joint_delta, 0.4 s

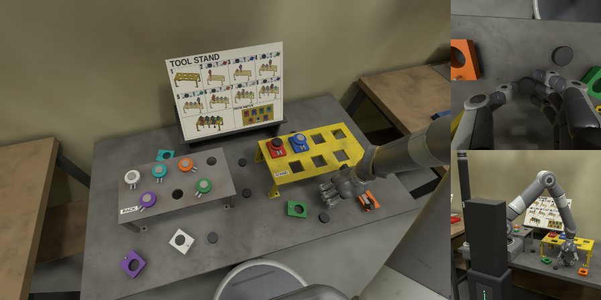R joints 46 40 0 115 -5 30 -145, 393 -347 35, 1 2 -100, 2 100 2, 32, tips 0 -26 175, 30 22 176, 0 29 178, -30 21 177. Torso joints 756. Base. Camera 222 151 839, 52 -14 -84, -27 -96 0

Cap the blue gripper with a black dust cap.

R502480500503492521495485t500506498i500500500m500491498r500500500 B500500500
